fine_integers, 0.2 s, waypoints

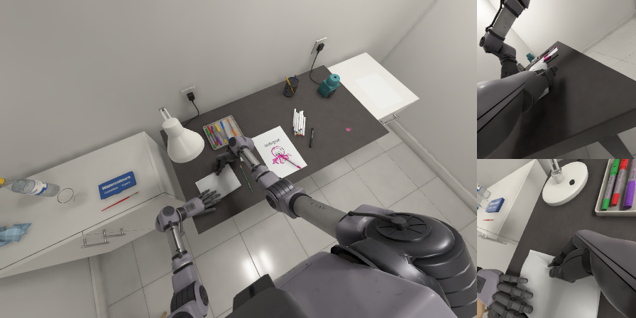R 478 -49 783, -54 73 -42, 79 26 -55, 0, tips 14 40 125, 21 50 126, 5 49 126, -11 47 121, -28 45 108. L 357 94 714, 1 -29 -96, -5 95 -29, 30, tips 56 -104 75, 30 -143 97, 5 -153 102, -20 -145 97, -44 -122 85. Base. Camera 209 -28 1615, 31 -18 -93, -50 -87 0
47825,-4881,78287,-14341,-14021,-1834,0,1419,4028,12532,2066,5021,12559,500,4917,12632,-1077,4718,12144,-2773,4538,10832,35658,9374,71445,716,-31059,4660,2964,5569,-10376,7468,3032,-14349,9694,500,-15331,10191,-2015,-14515,9738,-4420,-12166,8526,0,0,0

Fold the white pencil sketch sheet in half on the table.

47687,-4856,78172,-14307,-13999,-1848,0,1625,5854,11886,1963,3881,12146,500,4351,12345,-1082,4705,12137,-2831,4851,10932,35526,9452,70654,709,-31075,4640,2946,5568,-10422,7488,3020,-14349,9696,500,-15299,10211,-2028,-14512,9742,-4446,-12106,8608,-13,-20,-3
